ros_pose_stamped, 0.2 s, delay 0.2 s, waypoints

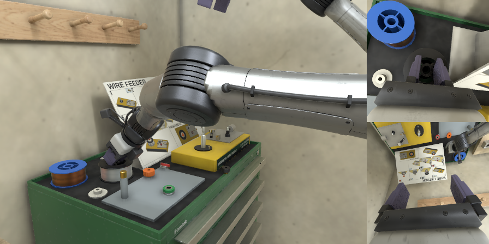R 554 -99 484, 34 -1 -94, 0 100 -1, 94. L 775 92 58, 71 -1 -70, -2 -100 0, 30. Base. Camera 208 663 351, 49 -84 -23, -86 -50 -1
right_pose: {position: {x: 0.5536, y: -0.0990, z: 0.4838}, orientation: {x: -0.002, y: 0.985, z: -0.003, w: 0.173}}
right_gripper: {position: 0.0940}
left_pose: {position: {x: 0.7749, y: 0.0922, z: 0.0579}, orientation: {x: 0.923, y: -0.009, z: 0.385, w: 0.002}}
left_gripper: {position: 0.0299}
base: {forward: 0.0000, left: 0.0000, turn_left: 0.000}

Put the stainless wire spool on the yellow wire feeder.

right_pose: {position: {x: 0.5536, y: -0.0990, z: 0.4839}, orientation: {x: -0.002, y: 0.985, z: 0.001, w: 0.170}}
left_pose: {position: {x: 0.7736, y: 0.0915, z: 0.0824}, orientation: {x: 0.925, y: -0.007, z: 0.380, w: 0.003}}
left_gripper: {position: 0.0211}
